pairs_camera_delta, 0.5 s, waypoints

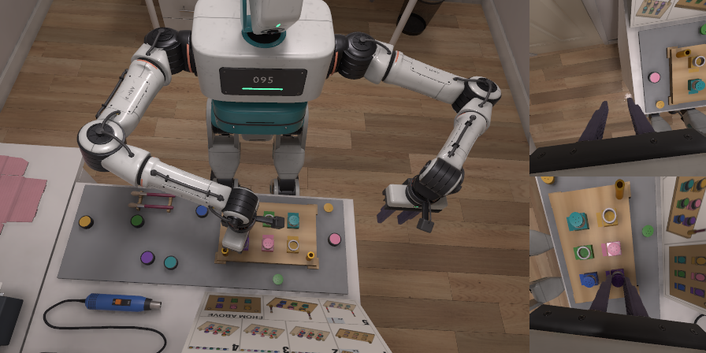R -62 172 931, -5 44 90, -31 85 -43, 27. L 339 112 917, -5 43 90, -100 -6 -2, 45. Base. Camera 989, 5 -43 -90

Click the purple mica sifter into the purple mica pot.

R: position x=+0 y=+4 z=+8 grip=-10 | L: position x=+0 y=+0 z=+0 rotation rx=+0.1 ry=-0.1 rz=+0.0 grip=-1 | base forward=+0 left=+0 turn_left=+0.0
